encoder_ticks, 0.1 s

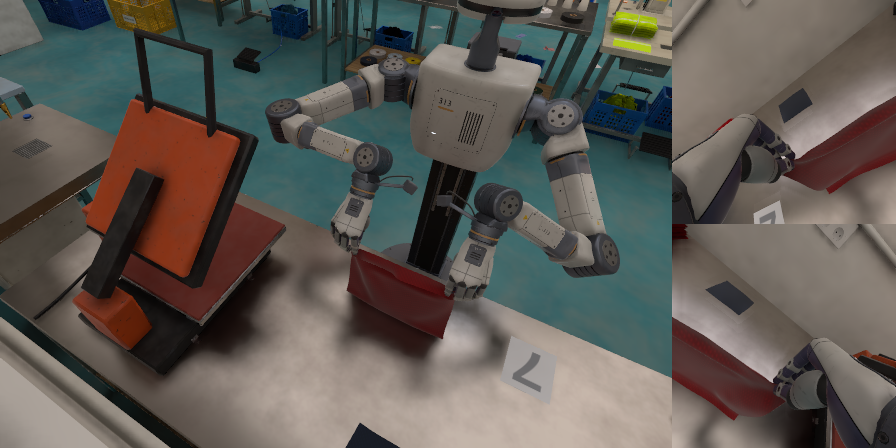R joints 78 38 -78 117 48 -88 74, 538 -96 1000, 1 0 -100, 100 2 1, 0, tips 15 41 125, 21 52 126, 4 47 125, -13 47 121, -28 49 109. L joints 49 34 -42 121 33 -103 53, 534 153 999, 1 0 -100, -100 -3 -1, 0, tips 15 -43 125, 22 -53 127, 3 -48 125, -12 -47 122, -27 -49 109. Torso joints 703. Base. Camera 1075 143 1712, -60 -33 -73, -49 87 2
2938,2482,1159,3381,2590,1045,2892,0,15,41,125,21,52,126,4,47,125,-13,47,121,-28,49,109,2602,2437,1571,3420,2423,872,2649,0,15,-43,125,22,-53,127,3,-48,125,-12,-47,122,-27,-49,109,703,0,0,2048

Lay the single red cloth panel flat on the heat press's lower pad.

2957,2521,1181,3496,2633,976,2946,0,21,79,102,19,28,115,5,36,119,-13,47,121,-27,49,109,2646,2455,1542,3518,2488,795,2735,0,21,-82,102,19,-28,114,5,-38,119,-12,-48,122,-27,-49,109,703,0,0,2048
